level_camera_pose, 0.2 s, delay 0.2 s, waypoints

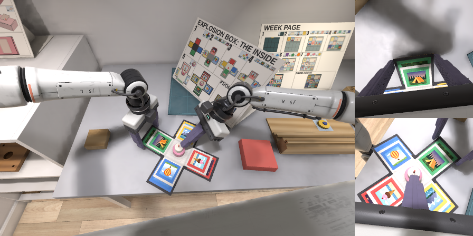R 28 516 260, -56 81 -18, -31 0 95, 0. L -115 532 310, 0 100 0, 46 0 89, 97. Base. Head -10 54. Camera 566, 0 81 59, 100 0 0
R507629315444581482469500595000 L471633327500600500546500589097 B500500500 E500500

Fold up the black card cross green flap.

R507630315447583483469500595000 L479620324508600496546500589094
